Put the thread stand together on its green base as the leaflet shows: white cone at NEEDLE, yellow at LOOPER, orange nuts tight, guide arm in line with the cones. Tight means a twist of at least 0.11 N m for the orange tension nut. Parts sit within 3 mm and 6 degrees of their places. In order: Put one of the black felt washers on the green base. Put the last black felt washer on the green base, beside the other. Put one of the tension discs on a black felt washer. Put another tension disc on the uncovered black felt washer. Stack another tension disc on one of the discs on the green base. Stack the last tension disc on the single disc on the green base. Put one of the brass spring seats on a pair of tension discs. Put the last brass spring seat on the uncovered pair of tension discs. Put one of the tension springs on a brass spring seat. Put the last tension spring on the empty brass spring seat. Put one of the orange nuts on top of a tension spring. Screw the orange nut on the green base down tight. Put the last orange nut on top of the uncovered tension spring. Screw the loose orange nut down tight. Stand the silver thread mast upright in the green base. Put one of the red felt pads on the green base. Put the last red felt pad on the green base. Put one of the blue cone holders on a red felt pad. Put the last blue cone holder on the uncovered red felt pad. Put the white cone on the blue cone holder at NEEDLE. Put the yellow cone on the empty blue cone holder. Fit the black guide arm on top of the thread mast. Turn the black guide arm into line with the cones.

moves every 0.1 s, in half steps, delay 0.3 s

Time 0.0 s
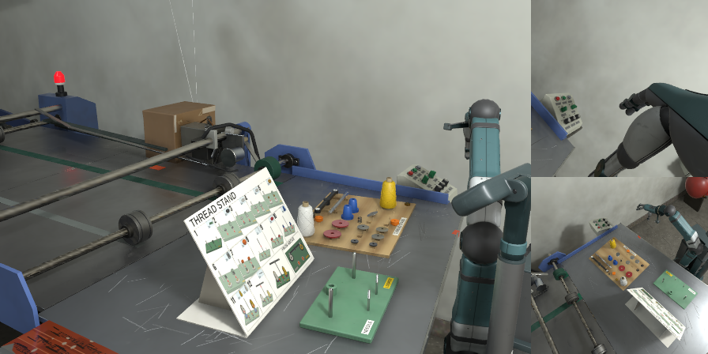C519 R648617654511588547528452583096t515488623i521606624m504606625e620646543

hold
B500500502
B500500507
B499500514
B499500521
B499500528
R498500501 B499500534
B498500541
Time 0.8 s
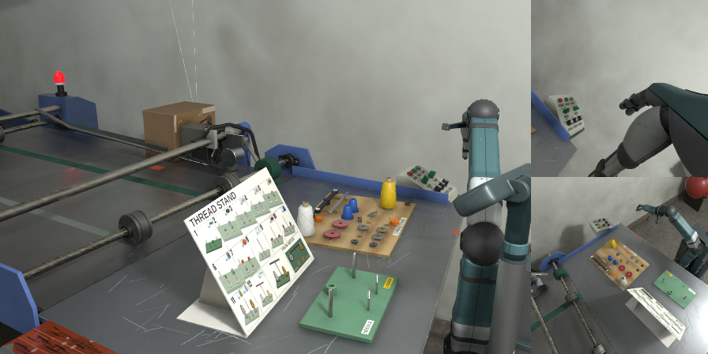C519 R646617655509588547526452584096t515488623i521606624m504606625e620646542

B498500547
B498500553
B498500558
B498500564
B498500568
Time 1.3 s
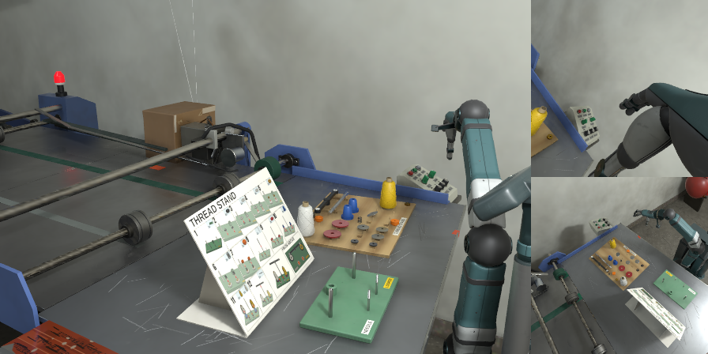C519 R631617654503588548513452587096t515488623i521606624m504606625e622646540

R498500501 B497500573
B497500576
B497500580
B497500583
B496500585
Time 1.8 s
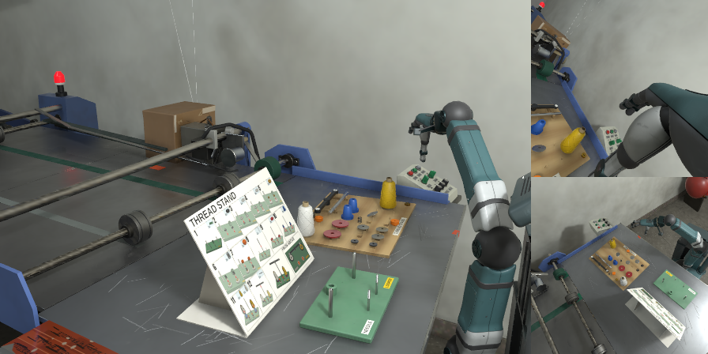C519 R607617649491588547492452587096t515488623i521606624m504606625e626646536

R500500500500500500500 B496500587
B497500588
B497500589
B497500589
B496500589
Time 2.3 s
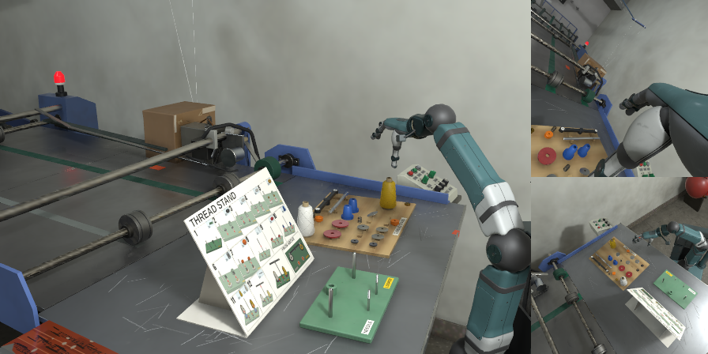C519 R580617635477588542466452581096t515488623i521606624m504606625e632646533

B496500588
B496500587
B497500584
B497500581
B497500578
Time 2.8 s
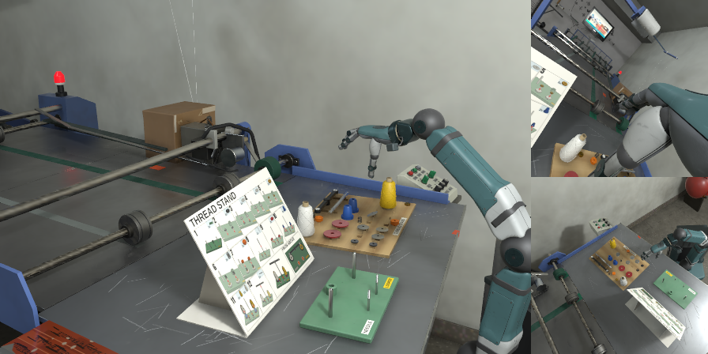C519 R557617612465588533442452566096t515488623i521606624m504606625e639646531

B497500574
B497500569
B497500565
B498500560
B498500555
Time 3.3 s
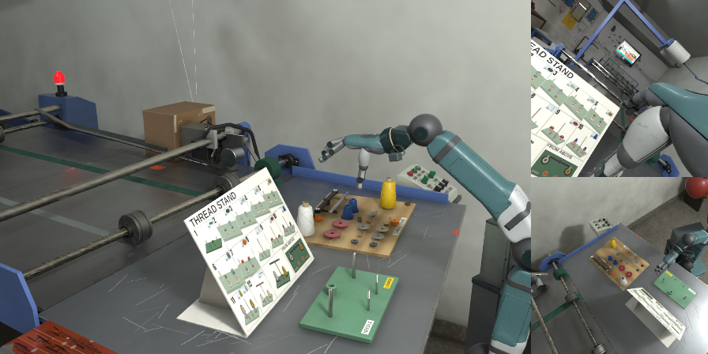C519 R544617586457588522426452547096t515488623i521606624m504606625e645646532

B498500549
B498500543
R500500500 B499500536
B499500530
B499500523
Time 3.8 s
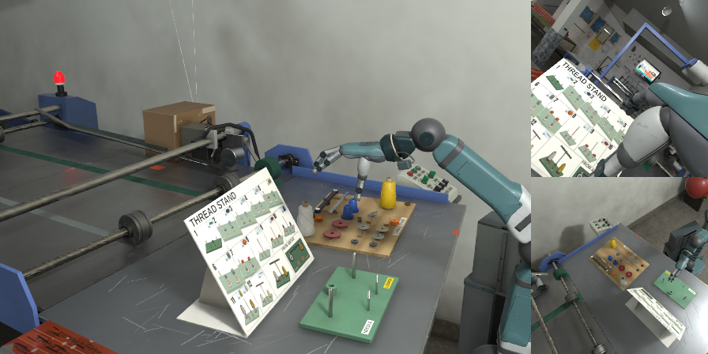C519 R540617566454588513418452531096t515488623i521606624m504606625e650646533

B499500516
R501500502 B499500509
B498500501
B495500490
B488500477
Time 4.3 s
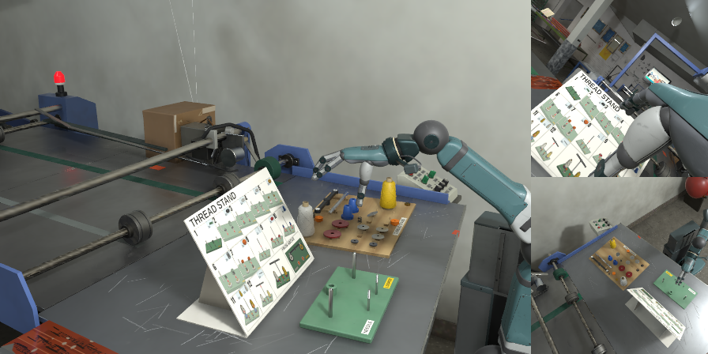C519 R539617557453588509416452524096t515488623i521606624m504606625e652646534

B481501465
B475501455
R501500502500500500500 B469501446
B464502437
B460503428
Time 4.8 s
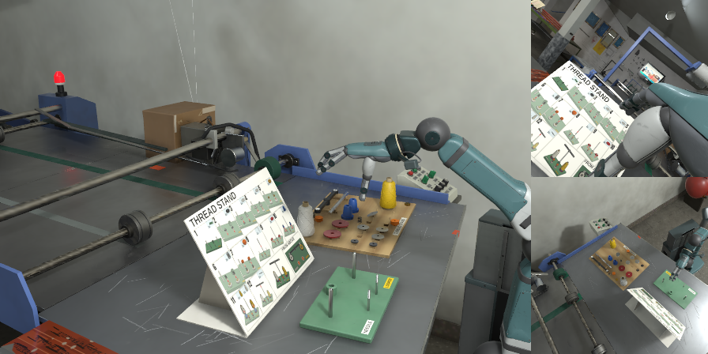C519 R544617570454588512418452530096t515488623i521606624m504606625e654646537

B458503423
B456503422
B455503420
R501498502 B455503419
B457503422
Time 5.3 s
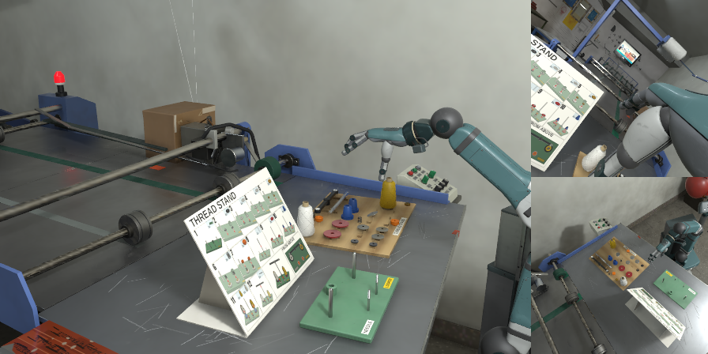C519 R565617608458588523428452550096t515488623i521606624m504606625e663646549

R500500500 B459503426
B463503433
B468502442
B473502453
B479501464
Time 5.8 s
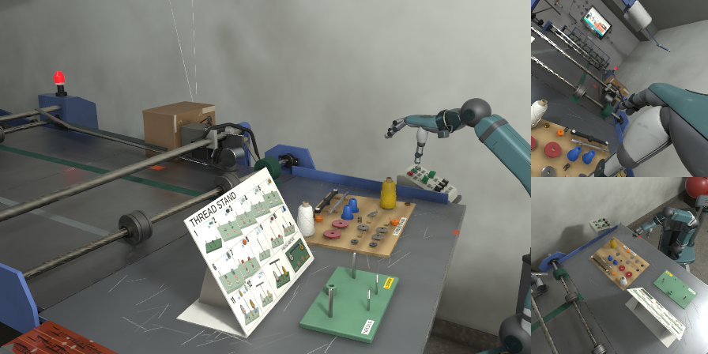C519 R600617644466588534444452568096t515488623i521606624m504606625e678646560

R500500500 B485501474
R498500499 B493501486
R498500499
hold
hold
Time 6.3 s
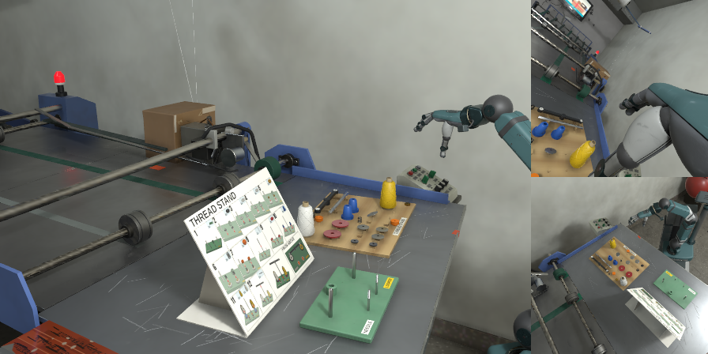C519 R622617658471588538454452575096t515488623i521606624m504606625e688646564

B500500500
R500498500
R500494500e500494500
R500486500e500486500
R500480500e500478500
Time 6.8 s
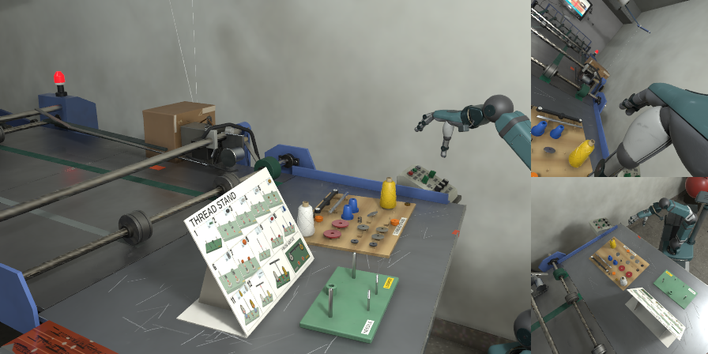C519 R622617658471588538454452575096t515488623i521606624m504606625e689646564

R500474500e500472500
R498468501e500466500
R498460501e500460500
R500454500e499456502
R500448500e497456505
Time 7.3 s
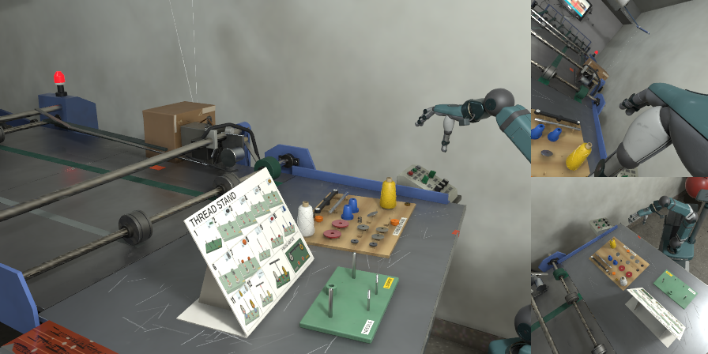C519 R622612658471588538454452575096t515488623i521606624m504606625e688642565

R500448500e497456505
R500452500e499456502
R500456500e500456500
R500458500e500456500
R500458500e500458500
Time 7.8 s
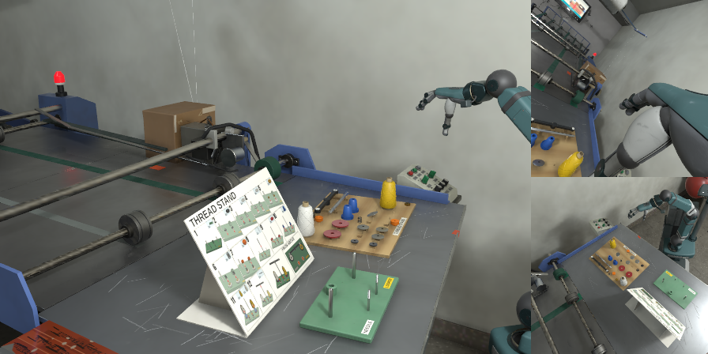C519 R622599658471588538454452575096t515488623i521606624m504606625e688631565

R500460500e502458499
R500458500e500458500
R500460500e502458499
R500458500e500458500
R500458500e500458500
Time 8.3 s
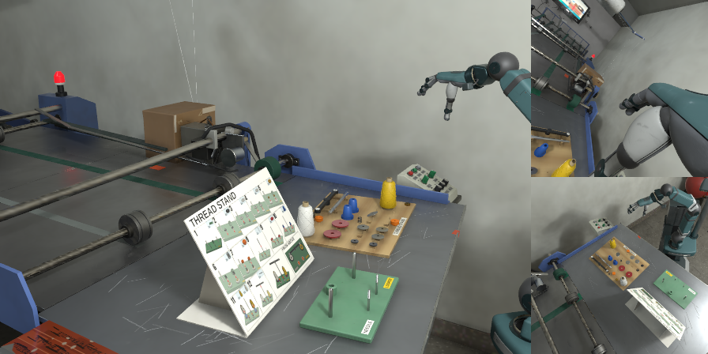C519 R622588658471588538454452575096t515488623i521606624m504606625e688620566

R500458500e500458500
R500460500e500458500
R500460500e500458500
R498460501e500458500
R498458501e500458500
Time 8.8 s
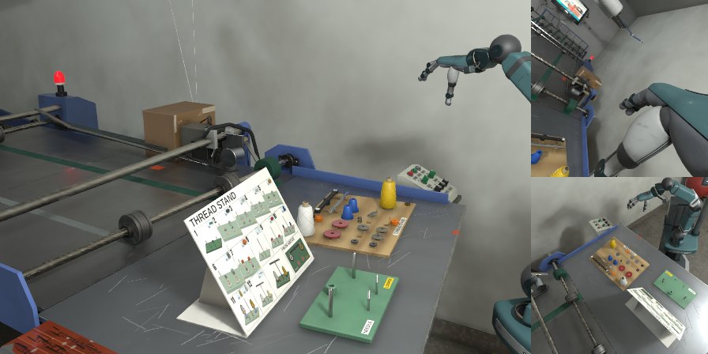C519 R622577658471588538454452575096t515488623i521606624m504606625e688609565

R500454500e499456502
R500456500e500456500
R500458500e501456498
R500456500e500456500
R500456500e500456500
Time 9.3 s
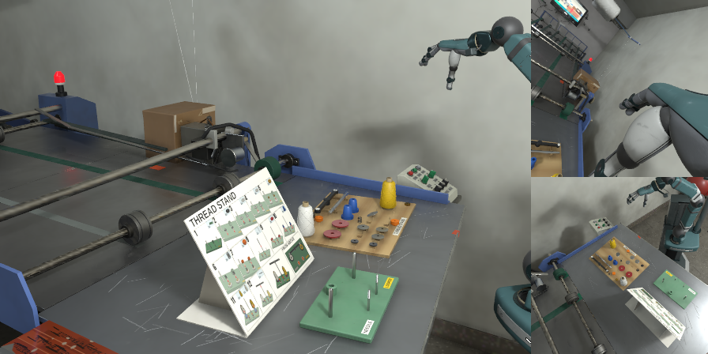C519 R622566658471588538454452575096t515488623i521606624m504606625e688598566

R500458500e500456500
R500456500e500456500
R500456500e500456500
R500456500e500456500
R500456500e500456500
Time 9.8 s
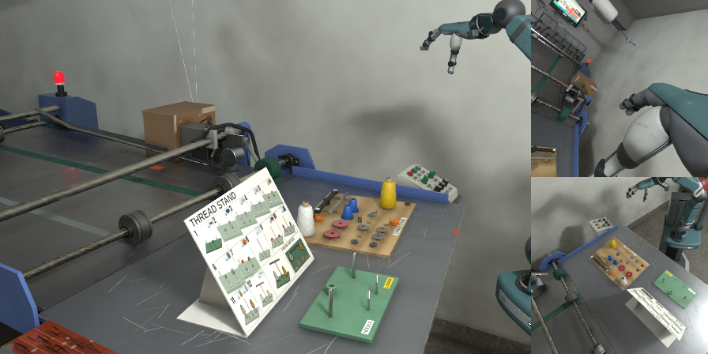C519 R622555658471588538454452575096t515488623i521606624m504606625e688586565

R500454500e500456500
R500456500e500456500
R500458500e500456500
R500460500e501458498
R500458500e500456500
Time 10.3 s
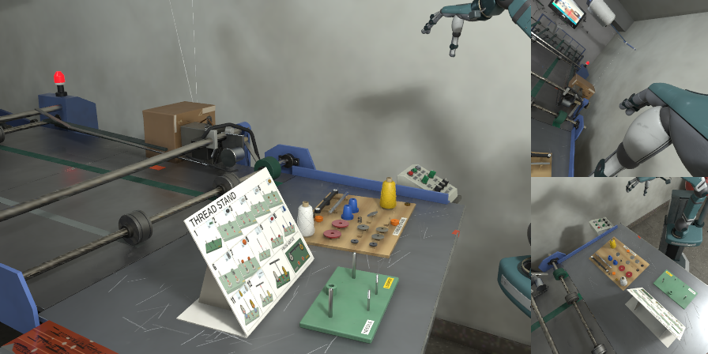C519 R622543658471588538454452575096t515488623i521606624m504606625e688575566

R500456500e500456500
R500454500e499456502
R500458500e500458500
R498460501e502458499
R500458500e501456498
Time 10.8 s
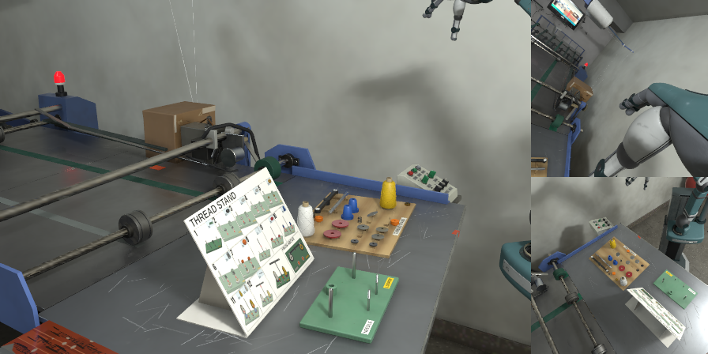C519 R622532658471588538454452575096t515488623i521606624m504606625e688563565

R500460500e501456498
R500464500e503458495
R500470500e505462495
R500476500e503472495
R500484500e500482500
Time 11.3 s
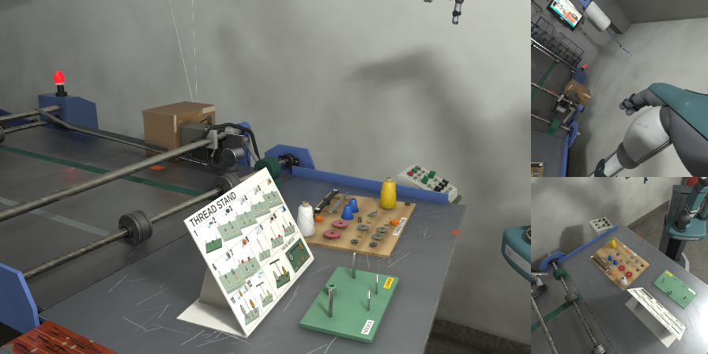C519 R622521658471588538454452575096t515488623i521606624m504606625e688552565

R500490500e500492500
hold
hold
hold
R500496500
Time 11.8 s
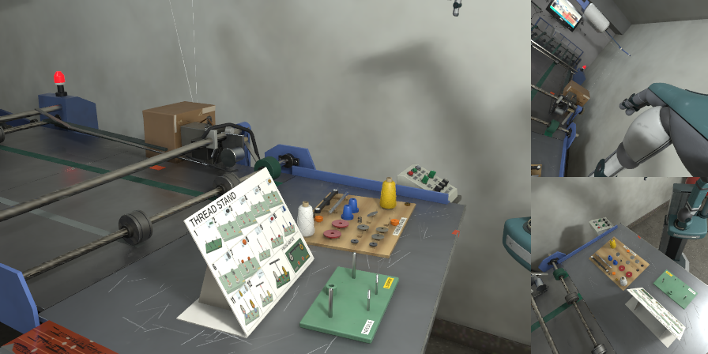C519 R622517658471588538454452575096t515488623i521606624m504606625e689546564

R500486500e501488502
R500472500e500472500
R498458501e499458502
R498448501e496454507
R500448500e495454505
R500450500e497456503
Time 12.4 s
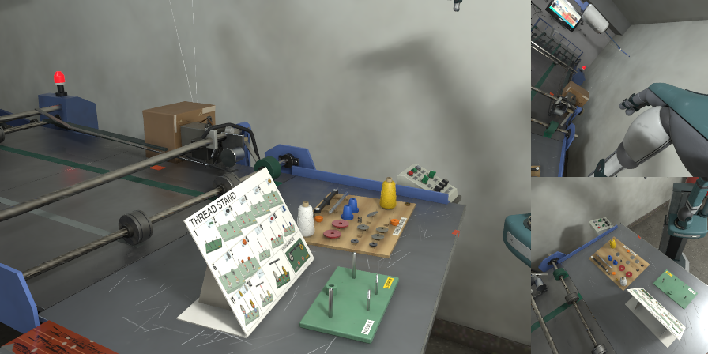C519 R622513658471588538454452575096t515488623i521606624m504606625e688543565

R500456500e498456501
R500458500e500456500
R500460500e501458498
R500458500e500458500
R500456500e500458500
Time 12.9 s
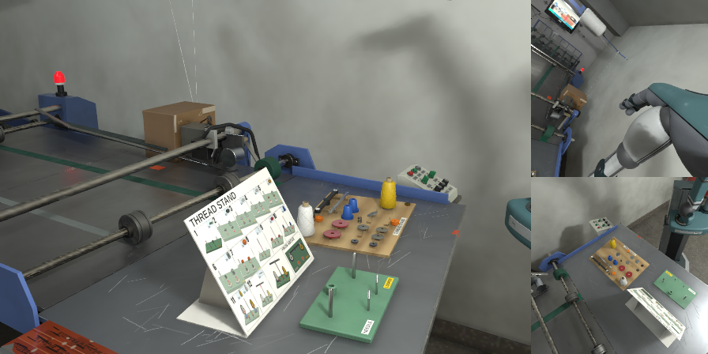C519 R622500658471588538454452575096t515488623i521606624m504606625e688531566

R500458500e500456500
R500460500e501456498
R500466500e505458495
R500476500e504466493
hold
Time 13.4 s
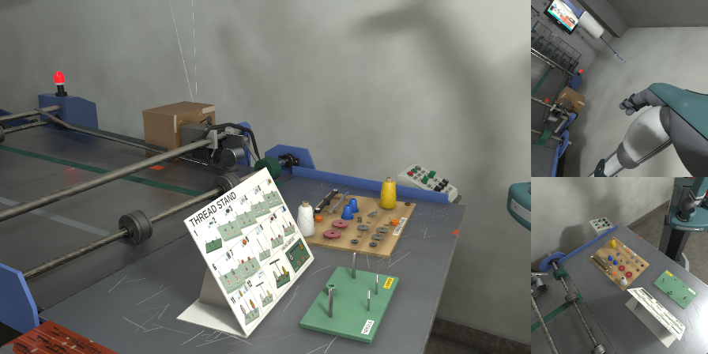C519 R622489658471588538454452575096t515488623i521606624m504606625e688520565

hold
hold
hold
hold
R484528510495498497500
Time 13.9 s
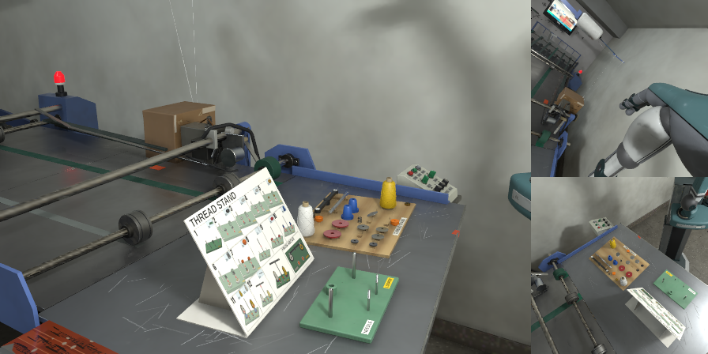C519 R622485658471588538454452575096t515488623i521606624m504606625e689514564

R466560519492494494500
R453584525489492490500
R450594523487492491500
R451602517487492489500
R454604512487490489500
R454604506489490488500
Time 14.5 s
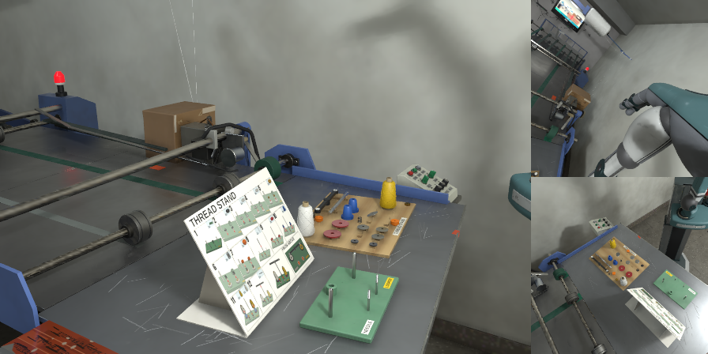C519 R616496661474591533450458576096t515488623i521606624m504606625e688514566

R457606503489490490500
R460606498487492491500
R461606494487492489500
R463608493489492488500
R463610491489490490500
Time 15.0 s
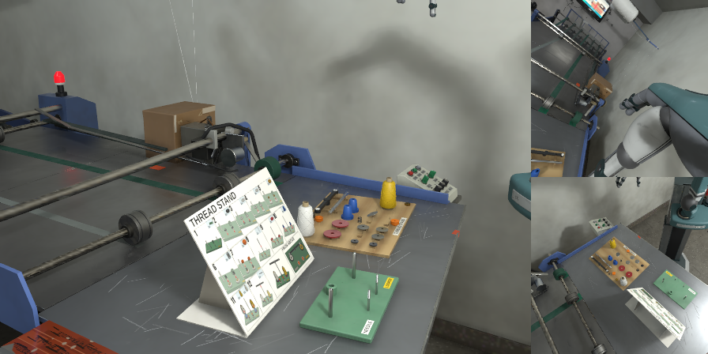C519 R605523664481596521440471575096t515488623i521606624m504606625e687513569

R462608489492492492500
R464606489492492492500
R464606489492492492500
R463608487492490492500
R465608486494490493500
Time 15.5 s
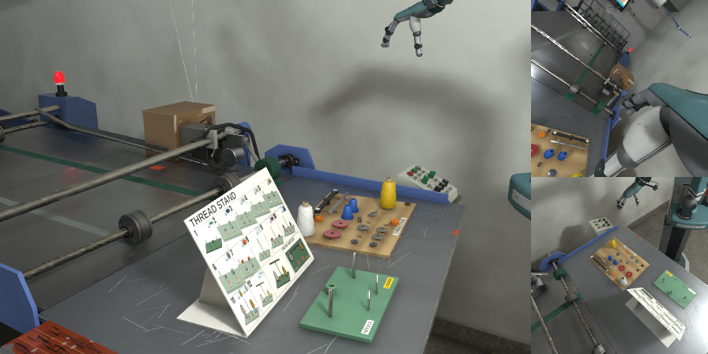C519 R595552661489599511433485572096t515488623i521606624m504606625e684512573

R465608484494492493500
R467608484495492495500
R467610484497492495500
R466608482497492497500
R468608481497492497500
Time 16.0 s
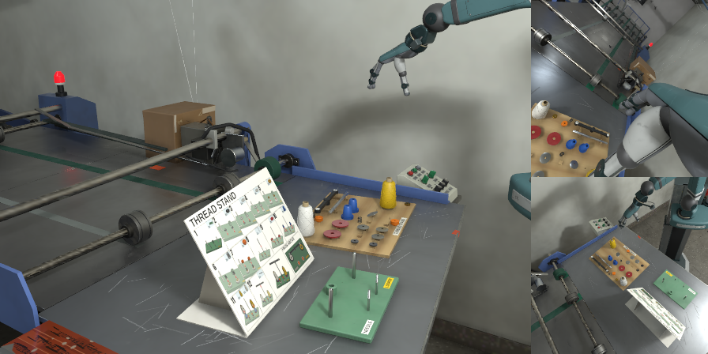C519 R587580658496600504427494568096t515488623i521606624m504606625e677512581

R470610479498492499500
R470610479498492499500
R472608478500492500500
R474608478500492500500
R477608475500494500500
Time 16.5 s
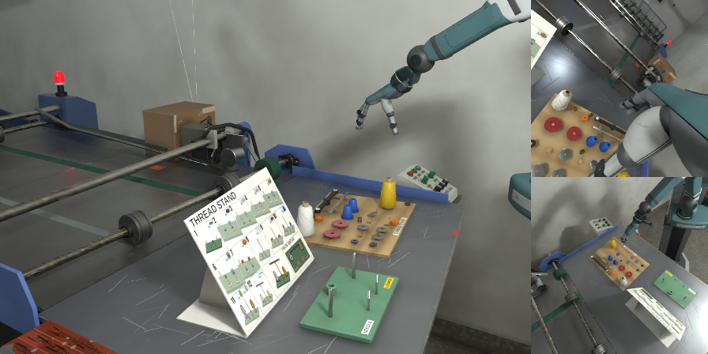C519 R579609654500600501422499562096t515488623i521606624m504606625e665514590

R482608470500494500500
R487608466501492502500
R492608463501492502500
R500606459500492500500
R505606455500492500500
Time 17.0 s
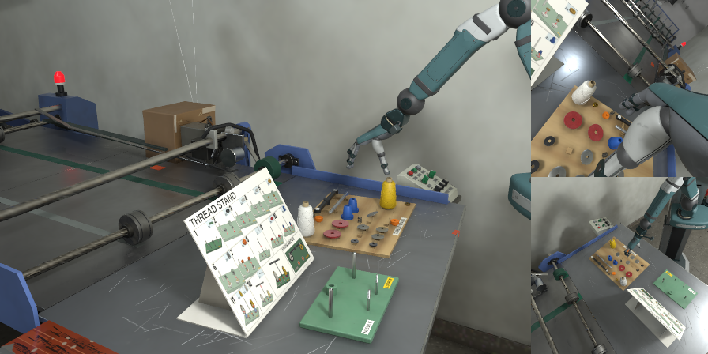C519 R573637648500600500418500557096t515488623i521606624m504606625e649521600

R509600456501494502500
R515592455501494502500
R515574461500494500500
R513552470500496500500
R508528481500498500500
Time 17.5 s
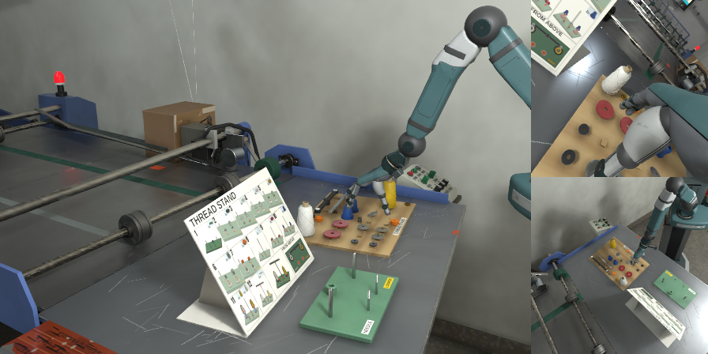C519 R573665637500600500414500551096t515488623i521606624m504606625e632532607

hold
hold
hold
Rm500499500
Ri498500500m500485500
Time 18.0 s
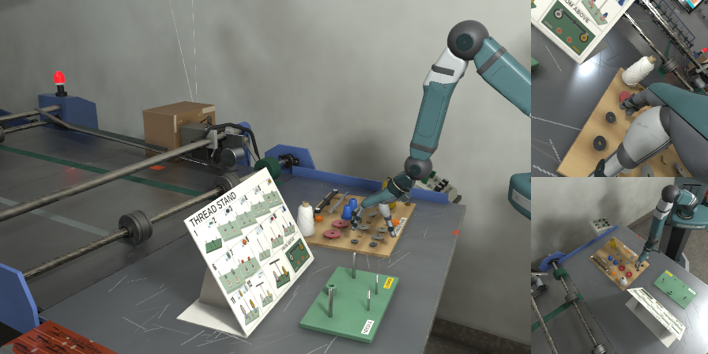C519 R576677631500600500412500548096t515488623i521606624m504606625e624539609

Ri496500500m500453485
Ri495500500m501444465
Ri496500500m502456453
Rm502481463
hold
Rm501499493
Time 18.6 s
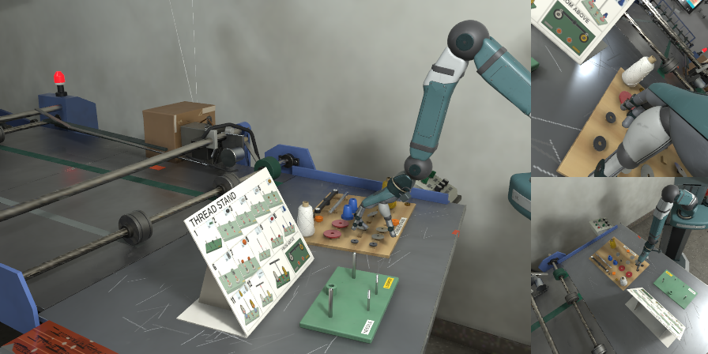C519 R576676631500600500412500548081t515488623i518606624m504563612e625539609

Rm500499498
R501504502t500511501i500484500
R503512503i500483499
R503518503500502500500t500513501i500485496
R503518505t500510497i500486483
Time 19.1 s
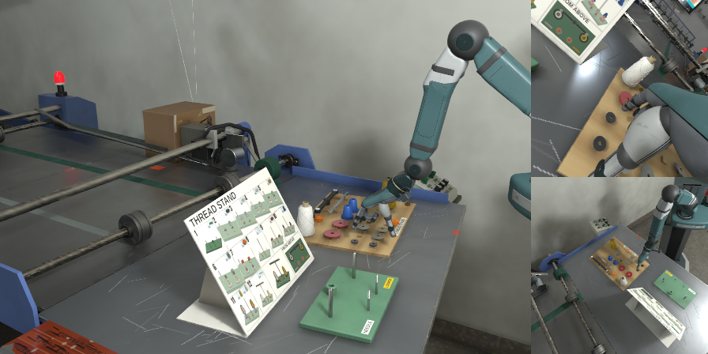C519 R576676631500600500412500548072t515488623i516605624m506544575e625539609

R503518505t500511491i500489485
R503518505500502500500t501513483i501490488
R503518503t500510485i501492496
R501518502t501511490i501496499
R501518502t500507498i500499500
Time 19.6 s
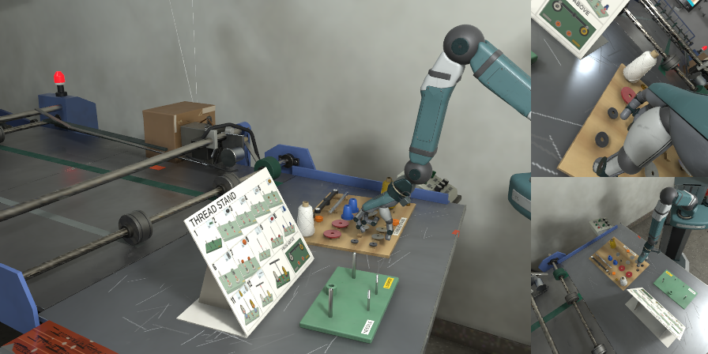C519 R577680632500600500413500549040t515506622i516578611m506543575e622542611

R500520500t500503499i501496499m500500499
R500520500t500501499i500498500m500500499
R500518500t500503499m500501500
R502518499m500500501
R500518500t500501500i500498500m500500501
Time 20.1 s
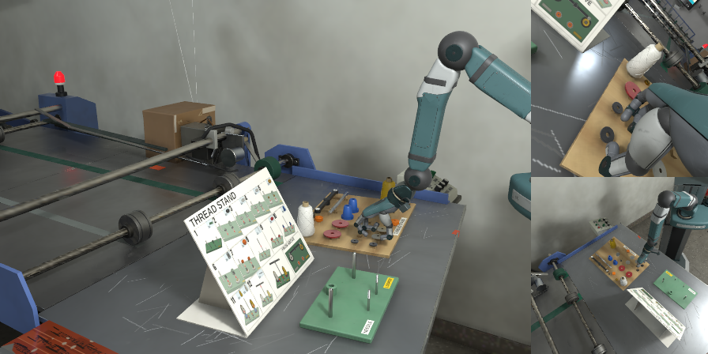C519 R577685633500600500413500550022t516520608i517572607m506543574e620547613

R500516500t501505498i501493498m500500498
Rt500501499i500498499m500500499
Rt501501500i500502501
Rt500499501m500500501
hold
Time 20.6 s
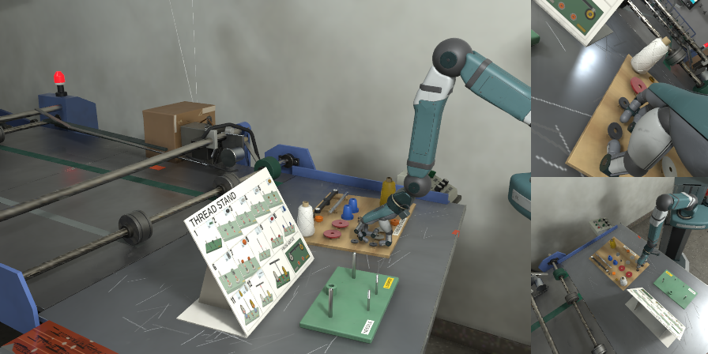C519 R577690633500600500413500550018t516523606i517568607m506544574e617551614

Rt500504500i500495500
hold
Rt501505500
Ri501495500
Ri501495500
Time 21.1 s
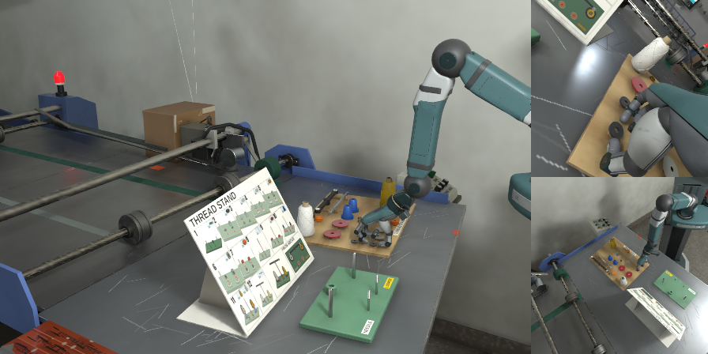C519 R577690633500600500413500550017t517525606i517569608m506544574e617551614

Rt500497500i501495500
R500500500t500499499i500499499
Rt500502498i500498498m500500497
hold
Rt500504499i500497499m500500497
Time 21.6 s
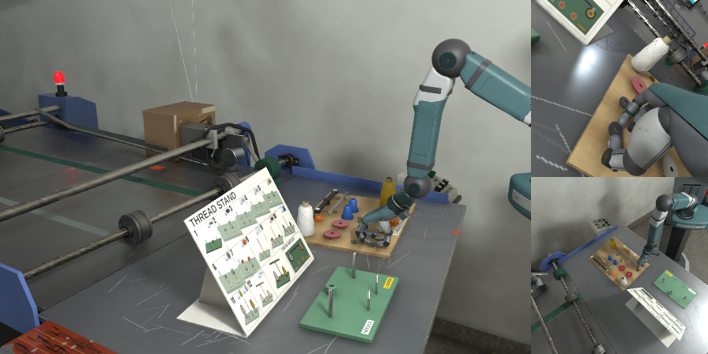C519 R577690633500600500413500550010t518528607i518562608m506544574e617551614

Ri501496499m500500497
Ri501495498m500500497
Rm500500497
Rm500500497
Rm500500497
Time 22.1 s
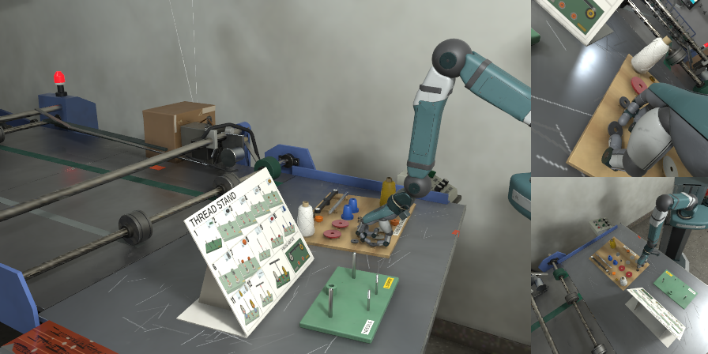C519 R577690633500600500413500550009t518529606i518563608m506544570e617551614

hold
Rm500500497
hold
hold
R499474496m500501499
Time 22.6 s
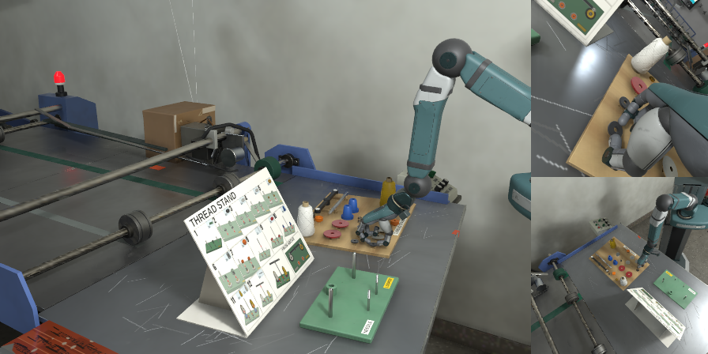C519 R577690633500600500413500550009t518530606i518563608m506544566e617551614

R497448488500498500500
R491430465500490500500t500503499i500496499m500501499
R486430438500484500500i500498500
R501504502500500500500t500503501i500498502m500499511
Rt500504501i500498502
